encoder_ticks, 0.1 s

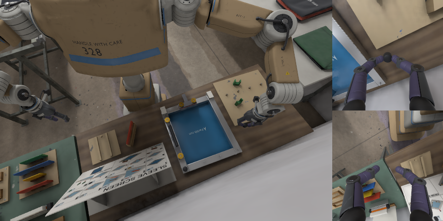R joints 93 54 -98 138 -85 -4 92, 263 -305 162, 0 0 -100, 15 99 0, 37, tips 0 -27 146, 0 26 146. L joints 69 75 -91 79 -67 -1 -5, 302 567 60, 0 -1 -100, 15 99 -1, 16, tips 0 17 145, 0 -16 146. Torso joints 630. Base. Camera 554 224 836, -41 -5 -91, 3 100 -7
3104,2662,928,3616,1086,2003,3098,37,0,-27,146,0,26,146,2828,2901,1010,2945,1284,2039,1993,16,0,17,145,0,-16,146,630,0,0,2048

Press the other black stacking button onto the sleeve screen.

3104,2663,928,3617,1086,2003,3099,37,0,-27,146,0,27,147,2862,2798,1019,2851,1238,2033,1979,1,0,5,140,0,3,138,630,0,0,2048
